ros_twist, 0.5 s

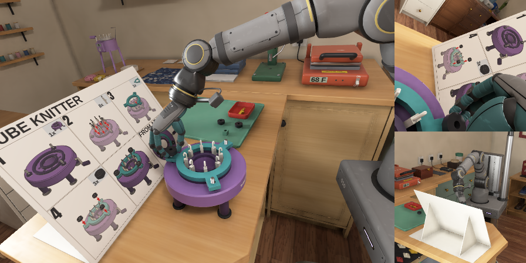R 598 51 123, 0 -1 -100, 82 58 -1, 20, tips 12 22 104, 18 54 106, 4 55 105. Base. Camera 419 448 425, 23 -82 -52, -97 -20 -11

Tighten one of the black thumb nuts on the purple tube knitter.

twist: {linear: {x: 0.003, y: 0.000, z: -0.002}, angular: {x: 0.01, y: 0.00, z: -1.74}}
gripper: {position: 0.004}
thumb: {thumb_x: 0.003, thumb_y: 0.010, thumb_z: -0.004}
index: {index_x: 0.000, index_y: -0.009, index_z: -0.003}
middle: {middle_x: 0.000, middle_y: -0.007, middle_z: -0.003}
cmd_vel: {linear: {x: 0.000, y: 0.000}, angular: {z: 0.000}}
